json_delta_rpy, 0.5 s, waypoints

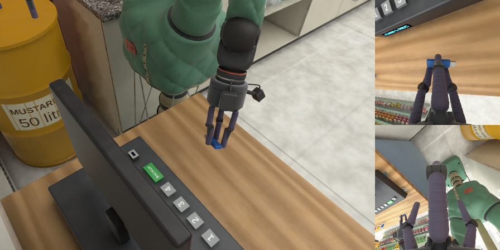R 493 48 280, 0 0 -100, 0 -100 0, 102. L 287 518 91, 34 23 -91, 25 -96 -14, 27. Camera 641 798 633, -45 -49 -75, -77 64 4

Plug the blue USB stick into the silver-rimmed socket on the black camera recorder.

{"right": {"position": {"x": -0.1, "y": -0.1, "z": 0.0}, "rotation": {"roll": 0.1, "pitch": -0.1, "yaw": 0.0}}, "left": {"position": {"x": 64.7, "y": -34.8, "z": 32.5}, "rotation": {"roll": 21.8, "pitch": -10.0, "yaw": -30.1}, "grip": 0.00}}
